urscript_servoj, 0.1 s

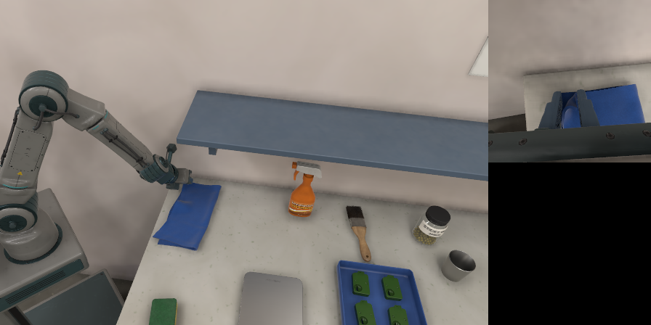R joints 16 22 -4 126 92 26 -147, 567 -85 912, 60 23 -76, 60 -76 25, 21. Torso joints 471. Camera 138 -886 1811, 49 56 -67, 78 -62 6
servoj([0.2827, 0.3874, -0.0777, 2.1949, 1.5998, 0.4616, -2.5681])
rq_move(206)
set_torso([0.471])

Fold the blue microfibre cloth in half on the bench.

servoj([0.2773, 0.3630, -0.0839, 2.2021, 1.5681, 0.4462, -2.5222])
rq_move(181)
